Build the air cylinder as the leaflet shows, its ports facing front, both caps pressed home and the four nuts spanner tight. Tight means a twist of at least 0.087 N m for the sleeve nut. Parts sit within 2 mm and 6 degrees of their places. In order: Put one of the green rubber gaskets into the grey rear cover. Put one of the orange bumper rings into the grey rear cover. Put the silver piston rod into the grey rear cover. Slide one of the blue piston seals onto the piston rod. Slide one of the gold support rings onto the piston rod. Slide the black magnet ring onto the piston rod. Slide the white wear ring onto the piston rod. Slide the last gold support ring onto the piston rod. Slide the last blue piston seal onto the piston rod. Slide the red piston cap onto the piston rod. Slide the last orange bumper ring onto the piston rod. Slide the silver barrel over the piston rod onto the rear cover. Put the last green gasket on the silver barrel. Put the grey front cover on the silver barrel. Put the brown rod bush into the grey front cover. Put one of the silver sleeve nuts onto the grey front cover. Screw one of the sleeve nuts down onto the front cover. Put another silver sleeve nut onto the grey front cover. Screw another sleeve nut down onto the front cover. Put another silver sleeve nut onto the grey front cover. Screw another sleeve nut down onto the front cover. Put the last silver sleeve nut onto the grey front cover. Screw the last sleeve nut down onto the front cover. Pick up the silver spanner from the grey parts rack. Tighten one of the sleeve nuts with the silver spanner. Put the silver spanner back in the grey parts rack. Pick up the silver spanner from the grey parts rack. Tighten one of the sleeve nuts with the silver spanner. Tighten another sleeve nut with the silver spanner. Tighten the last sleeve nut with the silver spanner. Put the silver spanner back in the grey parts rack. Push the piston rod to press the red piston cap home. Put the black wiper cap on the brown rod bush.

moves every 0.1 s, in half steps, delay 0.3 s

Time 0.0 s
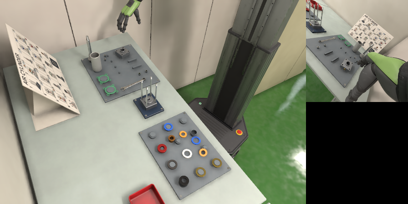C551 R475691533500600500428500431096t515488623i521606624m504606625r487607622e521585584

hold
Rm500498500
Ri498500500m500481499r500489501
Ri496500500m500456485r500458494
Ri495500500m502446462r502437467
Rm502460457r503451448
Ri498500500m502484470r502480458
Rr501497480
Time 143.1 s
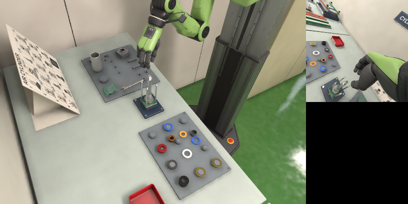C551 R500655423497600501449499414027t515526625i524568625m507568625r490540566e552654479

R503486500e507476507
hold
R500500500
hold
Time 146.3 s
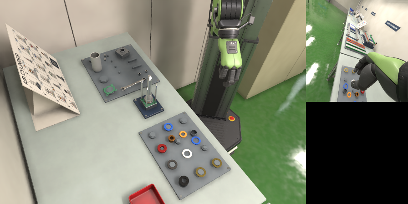C551 R566648394497600499509499400027t515526625i524568625m507568625r490540566e576647471

R430532494501532501500
R425536494501534501500t500497500i500503500m500503500
R420536496500534500500
R420534496500534500500t500497500i500503500m500503500
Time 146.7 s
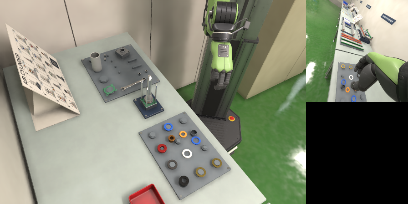C551 R556653393497600502493501400034t515522625i524571625m507572625r490540566e564648474

R422534494499534499500
R422534494496534499500t500497500i500503500m500502500
R425534497496532499500
R432530498496530499500t500497500i500502500m500503500
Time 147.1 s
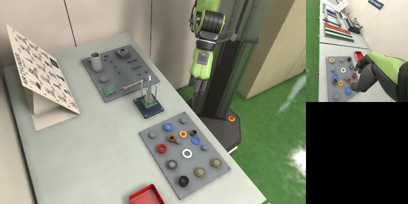C551 R540661392498600503468502405040t515520625i524575625m507575625r490540566e551647477

R445522499497524497500
R460516499499516499500i500501500
R479508500499508501500
hold
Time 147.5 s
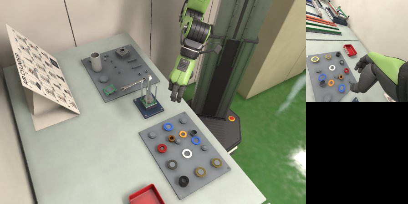C551 R525667391500600501447500415046t515517625i524577625m507578625r490540566e542645480

hold
R501498501500500500500
hold
R501500499
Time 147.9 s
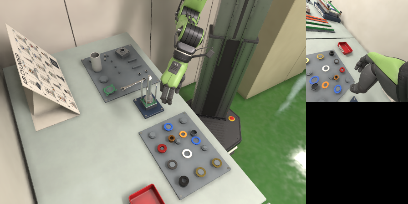C551 R522669391500600500443500418047t515516625i524578625m507579626r490540566e540645481

R503500497
R503500497500498500500
hold
hold
hold
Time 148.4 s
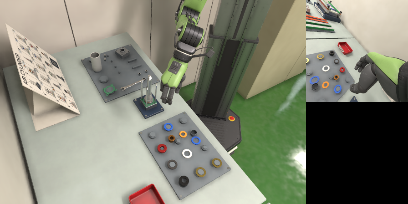C551 R522669390500600500443500418047t515516625i524578625m507579626r490540566e540645480

R501502501
R501510501e500510503
R500522500e500524500
R500534500e499536499
R500542500e500542500
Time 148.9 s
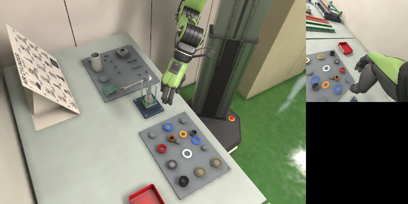C551 R522670390500600500444500417047t515516625i524578625m507579626r490540566e540645481

R500552500e500544503
R500554500e502544504
R500548500e501544501
R501542499e500544500
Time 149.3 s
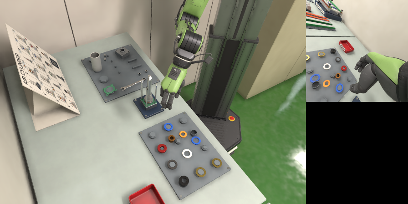C551 R522679390500600500444500417047t515516625i524578625m507579626r490540566e540654481

R501542499e500544500
R501542499e500544500
R500544500e500544500
R500540500e500544500
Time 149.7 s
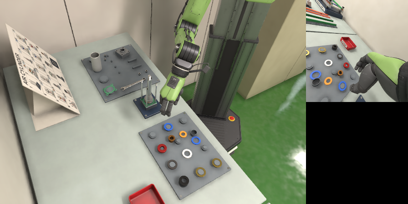C551 R522689390500600500444500417047t515516625i524578625m507579626r490540566e540663481

R500542500e500544500
R500542500e500544500
R501546501e500544503
R501544501e501544501
